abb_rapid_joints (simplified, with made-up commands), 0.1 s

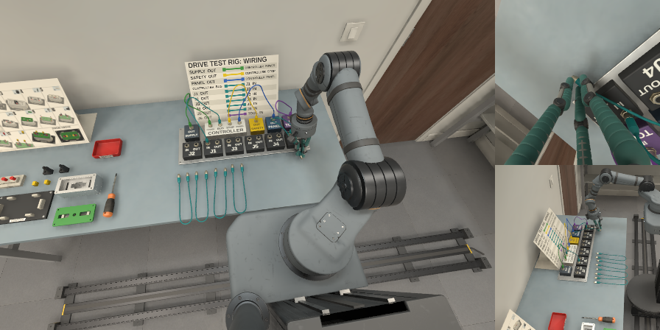R joints 54 -53 72 87 -20 40 3, 491 -160 33, -22 -9 -97, 9 99 -11, 17. Torso joints 891. Base. Head -8 62. Camera 4 160 905, 46 -7 -88, -14 -99 0
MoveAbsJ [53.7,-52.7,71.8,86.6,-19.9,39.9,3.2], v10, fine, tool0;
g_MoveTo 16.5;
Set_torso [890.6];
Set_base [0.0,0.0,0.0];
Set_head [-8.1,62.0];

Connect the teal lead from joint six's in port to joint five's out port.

MoveAbsJ [55.5,-56.7,68.1,91.2,-20.7,37.1,7.0], v200, fine, tool0;
g_MoveTo 0.1;
Set_head [-8.2,62.0];
